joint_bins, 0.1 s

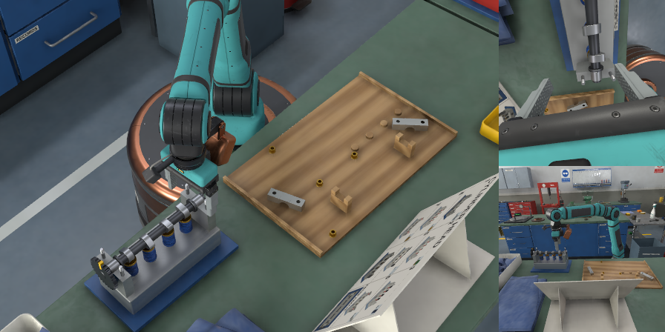R joints 69 13 75 -1 93 -145, 311 -675 205, -3 1 -100, -97 25 3, 96. Camera 888 -1549 1533, -29 57 -77, 90 43 -2

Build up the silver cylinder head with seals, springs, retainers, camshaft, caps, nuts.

122 123 135 128 125 131 222
